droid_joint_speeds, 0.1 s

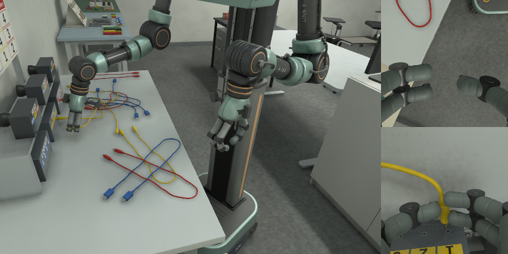R joints 10 3 72 -3 -67 -59, 531 -284 32, 27 -10 -96, 51 86 6, 3, tips 0 -12 131, 12 7 131, -12 10 132. L joints -14 13 124 12 -104 3, 350 274 168, 9 0 -100, -99 8 -9, 23, tips 0 21 130, 12 -20 131, -12 -20 131. Torso joints 887. Base. Camera 838 587 580, -62 -57 -53, -70 71 5

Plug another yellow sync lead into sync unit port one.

[0.25, 0.02, -0.48, 0.02, 0.23, -0.01, 1.00, 0.000, 0.000, 0.000, 0.000, 0.000, 0.000, 0.000, 0.000, 0.000, -0.01, 0.02, 0.00, 0.02, 0.01, 0.01, 0.81, 0.000, 0.000, 0.000, 0.000, 0.000, 0.000, 0.000, 0.000, 0.000, 0.000, 0.000, 0.000, 0.00]
